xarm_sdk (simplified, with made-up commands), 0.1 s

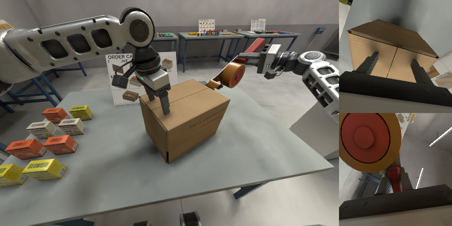R 622 -415 293, 80 58 -13, -25 51 82, 22. L 428 -17 222, 8 -15 -99, 88 48 0, 81. Base. Head -8 42. Camera 122 -12 452, 74 -10 -67, -14 -99 0
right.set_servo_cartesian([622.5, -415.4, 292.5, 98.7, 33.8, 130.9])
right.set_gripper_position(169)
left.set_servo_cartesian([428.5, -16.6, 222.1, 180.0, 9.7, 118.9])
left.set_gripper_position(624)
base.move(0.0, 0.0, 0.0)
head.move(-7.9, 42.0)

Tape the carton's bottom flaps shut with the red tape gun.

right.set_servo_cartesian([633.2, -404.7, 341.1, 104.3, 47.5, 135.5])
right.set_gripper_position(93)
left.set_servo_cartesian([444.0, -34.4, 216.1, 180.0, 9.7, 120.2])
left.set_gripper_position(620)
base.move(0.0, 0.1, 0.0)
